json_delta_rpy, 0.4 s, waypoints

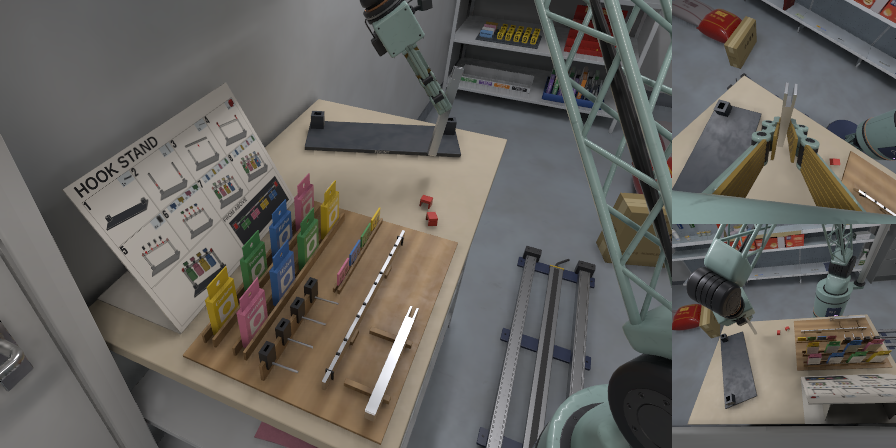R 496 -607 1041, -56 -17 -81, -43 90 11, 15. Base. Camera 293 427 1529, 31 -70 -64, -91 -42 1

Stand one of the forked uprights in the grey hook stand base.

{"arm": {"position": {"x": 19.0, "y": -166.1, "z": 13.8}, "rotation": {"roll": -9.3, "pitch": 6.1, "yaw": -5.0}, "grip": 0.05}, "base": {"forward": 0.0, "left": 0.1, "turn_left": 0.0}}
